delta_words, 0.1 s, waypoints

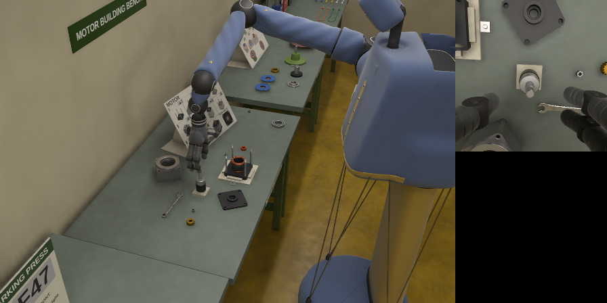R -117 1148 1616, -1 100 -3, -33 -3 -94, 76, tips 0 -50 177, 15 48 178, -15 48 178. Base. Camera 1319, 0 56 83, 100 0 0

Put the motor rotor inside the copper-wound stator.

R left 1 down 8 near 1 tipaway 0 open 1t500499500i500499500m500500500 B500500500
